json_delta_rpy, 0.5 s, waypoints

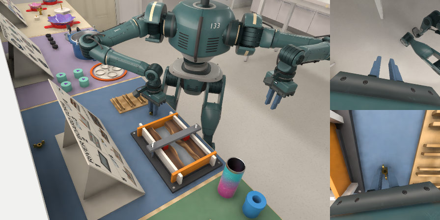R 322 -148 16, 1 0 -100, -51 -86 0, 16. L 322 329 170, 0 0 -100, -82 -58 0, 22. Base. Camera 1130 55 733, -75 -14 -65, -22 97 5

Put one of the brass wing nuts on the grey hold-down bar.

{"right": {"position": {"x": 9.1, "y": 18.5, "z": 36.4}, "rotation": {"roll": 0.2, "pitch": 0.2, "yaw": 0.0}, "grip": 0.00}, "left": {"position": {"x": -0.2, "y": 0.3, "z": -0.1}}, "base": {"forward": -0.1, "left": -0.2, "turn_left": 0.0}}
